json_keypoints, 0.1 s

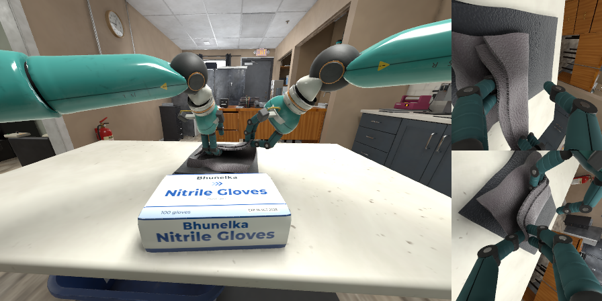R 627 -52 949, 53 48 -70, 51 48 72, 2, tips 0 -11 147, 12 6 147, -12 9 148. L 668 53 931, 63 -17 -75, 73 -18 66, 56, tips 0 37 145, 12 -36 147, -12 -36 146. Head 3 20. Camera 201 5 1069, 94 5 -34, 5 -100 0
{"right": {"points": [563.8, -110.6, 1032.3, 621.9, -57.6, 941.0, 632.9, -47.3, 956.7], "thumb": [0.0, -10.9, 146.8], "index": [11.5, 6.5, 147.1], "middle": [-11.5, 9.5, 147.7]}, "left": {"points": [591.9, 72.7, 1021.3, 695.8, 46.0, 955.6, 640.4, 59.7, 906.0], "thumb": [0.0, 36.9, 145.4], "index": [11.5, -36.0, 146.7], "middle": [-11.5, -35.6, 146.4]}, "head": [0.052, 0.350]}

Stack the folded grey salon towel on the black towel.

{"right": {"points": [563.8, -110.7, 1032.3, 622.3, -57.3, 941.7, 632.5, -47.7, 956.0], "thumb": [0.0, 6.8, 138.3], "index": [11.5, -5.4, 141.5], "middle": [-11.5, -4.2, 141.7]}, "left": {"points": [592.6, 74.2, 1021.3, 697.0, 48.3, 955.8, 641.0, 61.6, 905.7], "thumb": [0.0, 37.2, 145.4], "index": [11.5, -36.3, 146.7], "middle": [-11.5, -36.5, 146.5]}}
